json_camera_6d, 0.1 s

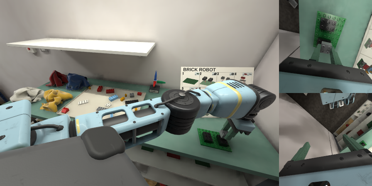R 318 213 -132, 0 83 56, -64 -43 64, 110. L 398 186 486, -1 83 56, 27 -54 80, 31. Base. Head 50 34. Camera 487, 0 -83 -56
{"right": {"position": [0.318, 0.213, -0.132], "rotation": [-0.772, 0.358, -0.526, -0.636, -0.434, 0.638], "gripper": 0.110}, "left": {"position": [0.398, 0.186, 0.486], "rotation": [-0.964, -0.159, 0.214, 0.267, -0.539, 0.799], "gripper": 0.031}, "base": [0.000, 0.000, 0.000], "head": [0.881, 0.597]}

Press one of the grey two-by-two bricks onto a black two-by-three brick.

{"right": {"position": [0.318, 0.213, -0.132], "rotation": [-0.772, 0.358, -0.526, -0.636, -0.434, 0.638], "gripper": 0.110}, "left": {"position": [0.398, 0.185, 0.487], "rotation": [-0.964, -0.158, 0.214, 0.266, -0.541, 0.798], "gripper": 0.000}, "base": [0.000, 0.001, -0.001], "head": [0.881, 0.597]}
